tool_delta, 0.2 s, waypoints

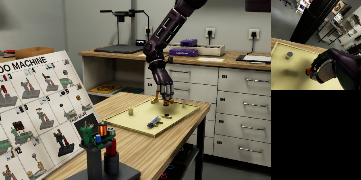R 116 344 1112, 0 100 0, 37 0 -93, 13, tips 13 25 104, 20 52 105, 5 50 106, -8 35 49, -18 34 45. Base. Camera 402, 0 27 96, 100 0 0

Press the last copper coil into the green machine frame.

R442559461501500501487t500507498i501497500m500497499r500500500l500500500 B500500500
